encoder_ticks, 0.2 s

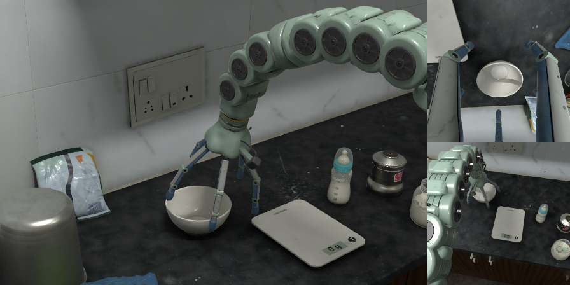R joints 4 25 -5 11 3 16 -29, 699 32 116, 24 2 -97, 81 55 21, 182, tips 0 -96 192, 94 -31 192, 58 80 192, -58 80 192, -94 -31 192. Torso joints 305. Camera -272 813 884, 70 -55 -46, -61 -79 4
2097,2329,1989,2170,2083,2233,1713,182,0,-96,192,94,-31,192,58,80,192,-58,80,192,-94,-31,192,305

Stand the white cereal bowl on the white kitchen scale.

2093,2344,1992,2148,2064,2240,1747,182,0,-101,192,95,-31,192,59,80,192,-59,80,192,-95,-31,192,305
